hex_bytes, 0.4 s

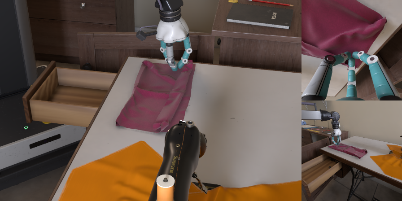R 71 677 1241, 12 99 2, 29 -5 96, 5, tips 0 -11 147, 9 5 147, -9 5 147. Camera 1458, 0 54 84, 100 0 0

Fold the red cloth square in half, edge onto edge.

8077FC841800800800F67800800800800800800800800800
